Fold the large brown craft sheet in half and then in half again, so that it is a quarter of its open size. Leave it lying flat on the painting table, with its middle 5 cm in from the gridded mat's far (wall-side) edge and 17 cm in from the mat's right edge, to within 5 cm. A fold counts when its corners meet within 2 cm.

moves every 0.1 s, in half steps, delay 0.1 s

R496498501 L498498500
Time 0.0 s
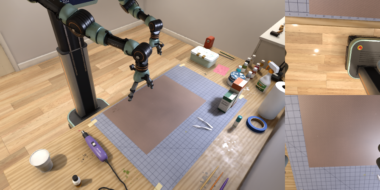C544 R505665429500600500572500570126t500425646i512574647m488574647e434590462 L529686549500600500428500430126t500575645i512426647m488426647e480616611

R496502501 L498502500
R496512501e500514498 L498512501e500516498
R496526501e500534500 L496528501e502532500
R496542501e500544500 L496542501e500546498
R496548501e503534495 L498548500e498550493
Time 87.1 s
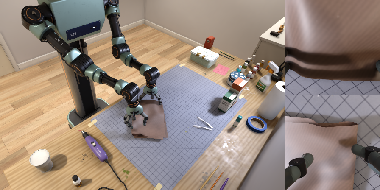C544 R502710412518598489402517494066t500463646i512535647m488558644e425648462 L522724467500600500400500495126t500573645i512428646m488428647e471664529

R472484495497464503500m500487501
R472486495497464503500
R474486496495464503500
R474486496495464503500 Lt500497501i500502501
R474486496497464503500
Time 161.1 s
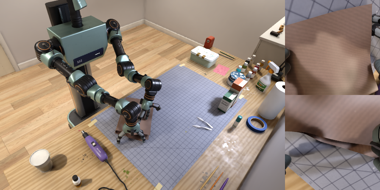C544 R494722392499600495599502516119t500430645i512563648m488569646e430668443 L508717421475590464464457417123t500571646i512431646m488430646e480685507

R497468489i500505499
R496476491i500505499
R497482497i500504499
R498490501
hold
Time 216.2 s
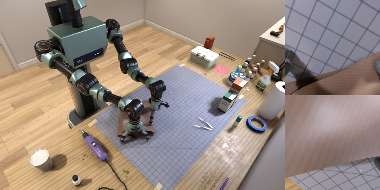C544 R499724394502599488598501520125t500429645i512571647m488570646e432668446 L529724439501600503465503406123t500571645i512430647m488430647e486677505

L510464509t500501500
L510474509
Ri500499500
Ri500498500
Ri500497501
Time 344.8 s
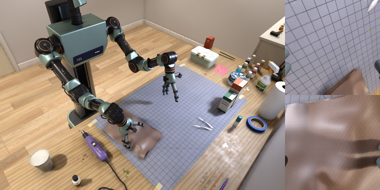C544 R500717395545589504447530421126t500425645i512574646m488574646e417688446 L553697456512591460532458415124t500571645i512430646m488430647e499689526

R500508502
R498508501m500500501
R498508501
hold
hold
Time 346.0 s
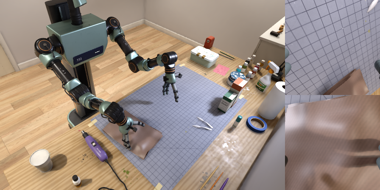C544 R500716396545589503447529421126t500425645i512574646m488574647e418687446 L553697455512591460533458415124t500571645i512430646m488430647e499689526

R475470525499500496500
R467484533498502493500
R465498533
R469504525
R480512514
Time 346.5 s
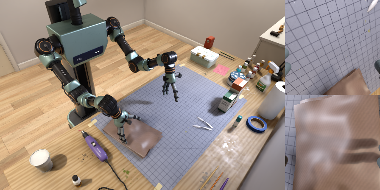C544 R493710402548588502447530421126t500425645i512574646m488574646e414694450 L553697456512591459532458415124t500571645i512430646m488430647e499689526

R490518506500498500500
R496520499
R497520497
R495518497
R495516497
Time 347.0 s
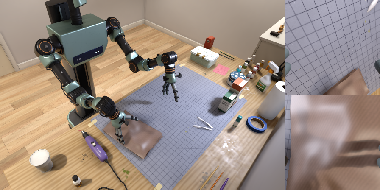C544 R491715403548588502448530420126t500425645i512574646m488575646e411698452 L553697456512591460532458415124t500571645i512430646m488430647e499689526

R497512497
R496508499
R498504500
hold
hold
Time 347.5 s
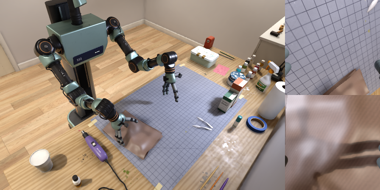C544 R490718402548588502448530420126t500425645i512574646m488574647e410699452 L553697456512591459532458415124t500571645i512430646m488430647e499689526

R498502501
hold
hold
R498504501
R498506501
R498508501
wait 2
R498490500
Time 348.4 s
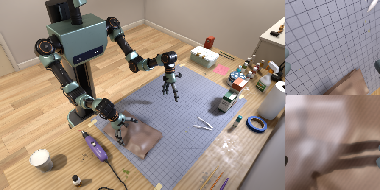C544 R490718402548588501448529420126t500425645i512574646m488574647e410699452 L553697456512591459532458415124t500571645i512430646m488430647e499689526

R500470500
R504452499499502498500
R513444497495502497500
R536448486488502497500
R558460473484504498500
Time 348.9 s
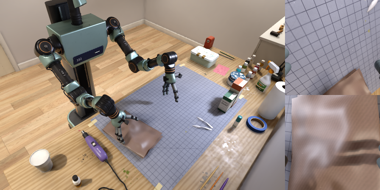C544 R491710401548588500447529420126t500425645i512574646m488574647e413696451 L553697455512591460532458415124t500571645i512430646m488430647e499689526

R570476466484504498500
R566488465486504497500
R543494478
hold
hold
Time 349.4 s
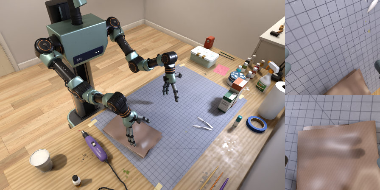C544 R507705393549586489445521419126t500425645i512574646m488574647e422685449 L553697456512591460532458415124t500571645i512430646m488430647e499689526

hold
R505502495t500504500i500495500m500496500 L499498494496512491500
R513506489499500498500t500512500i500487500m500488500 L502500484492524482500
R516506485t500512500m500488500 L502500474491530477500
R514506485500500498500t500511500i500489500m500489500 L502500467494528476500
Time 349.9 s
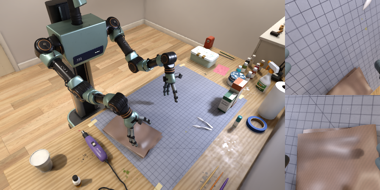C544 R508705392550586488445521419123t500429646i512569647m488569647e423684448 L553697454514589456523454414124t500571645i512430646m488430647e498690526

R514504485501500496500t500507500i500496500m500496500 L502500466495528478500
R514506487t500506500i500495500m500496500 L503502464497528479500
R515504487499500498500t500500501i500499500m500499500 L503500464499528479500
R515506487499500498500t500503502i500492501m500492501 L502502466501526480500
R516504485499500496500t500499500i500498500m500498500 L502504466501526478500
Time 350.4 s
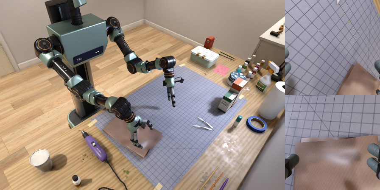C544 R513707388552585488446522419100t500442646i512558647m488559647e424679445 L554698444518584449490450414124t500571645i512430646m488430647e496689524

R514504487t500505500i500495501m500496501 L500506465503526480500
Rt500519499i500486500m500487500 L501504463503528480500
R500500500t500502500i500499500m500499500 L502504466503528478500
Rt500511500i500492500m500490500 L500506465503528478500
Rt500490499i500509499m500507499 L498506465503526480500
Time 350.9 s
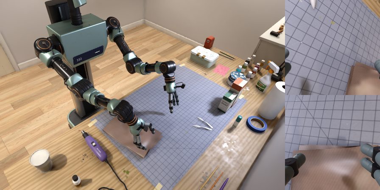C544 R516709385553584488446523419078t500453647i512547647m488549648e425675443 L555700435521582446461457419124t500571645i512430646m488430647e494686519

Rm500506499 L500506465505526481500
L500508465505526481500
Rt500496499 L498508465505526479500
L498510467505526479500
L498512467505526479500
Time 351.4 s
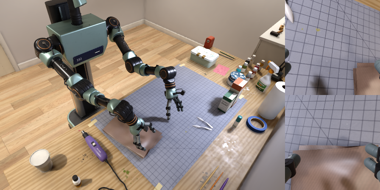C544 R516709385553584488446522419095t500443646i512555647m488555647e425675443 L556702425522580445435469430124t500571645i512430646m488430647e494681515

L497514468503526480500
L495516470503526478500
L497516472503526478500
L495520472503526478500
L495520472503524478500
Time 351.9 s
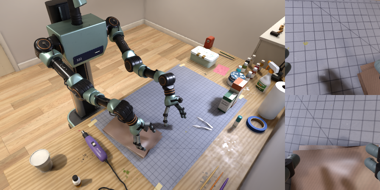C544 R516709386553584488446522419095t500443646i512555646m488555647e425675443 L556707416524578442416487448124t500571645i512430646m488430647e493677511

L494520474504524476500
L496522476502524476500
L496518483500524475500
L497510489500522475500
L495504495500514484500
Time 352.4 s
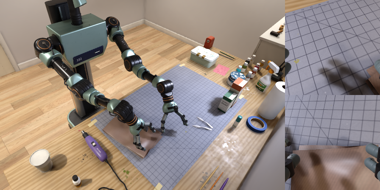C544 R516709385553584488446523419095t500443646i512555646m488555647e425675443 L555713408527574439406507468124t500571645i512430646m488430647e492675509

hold
L497498503
hold
R500498502 L499500504
R501504504 L498512501
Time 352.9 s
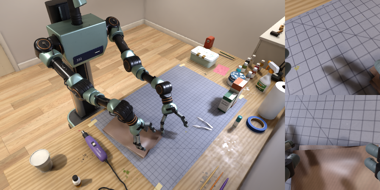C544 R516709386553584488446523419095t500443646i512555646m488555647e425675443 L555714408528572437405514474124t500571645i512430646m488430647e491676509

R502508509 L496526499
R500512508 L496532499
R499512504 L498526501
R498512501 L497518503
R498508501 L497512503
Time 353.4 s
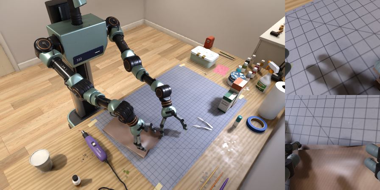C544 R517711386553584488446522419095t500443646i512555646m488555647e425676444 L554720407528572437405514474124t500571645i512430646m488430647e492675509

L497506503
hold
hold
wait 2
L497498505
hold
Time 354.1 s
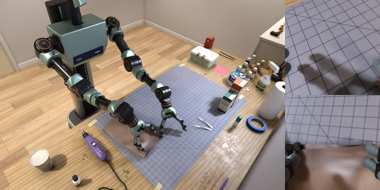C544 R517713386553584488446523419095t500443646i512555646m488555647e425676444 L554722407528572437405514473124t500571645i512430646m488430647e492675509

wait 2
L499500504
L499502504
L497506503
L497508503t500499501
L497510503
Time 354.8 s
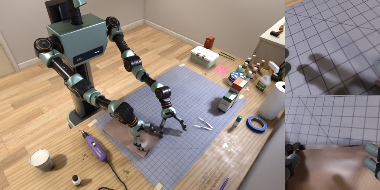C544 R517713386553584488446522419095t500443646i512555646m488555647e425676444 L554722407528572436405513473124t500572645i512430646m488430647e492676509

hold
L497510503
hold
hold
R498510501
R498518500 L497510503
